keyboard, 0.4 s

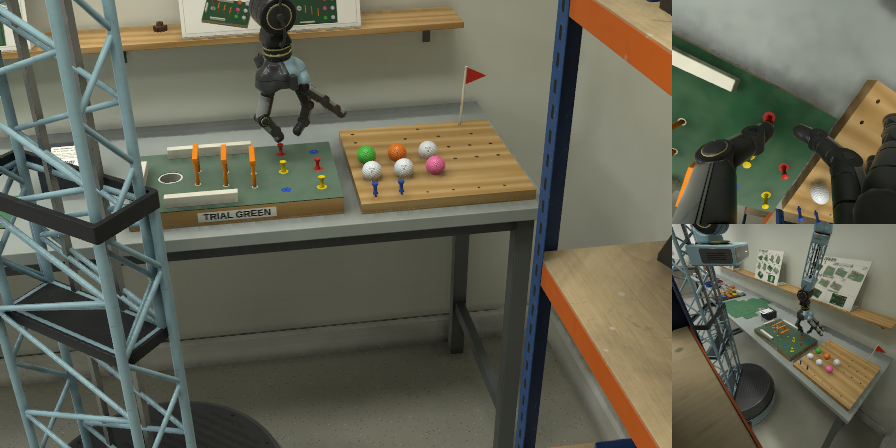R -133 759 1759, 5 100 8, 85 -8 52, 24, tips 0 -25 176, 30 124 157, 0 22 178, -30 124 157. Base. Camera 832, -2 50 87, 100 3 0

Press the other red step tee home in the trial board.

> d1 f9 w1 x1
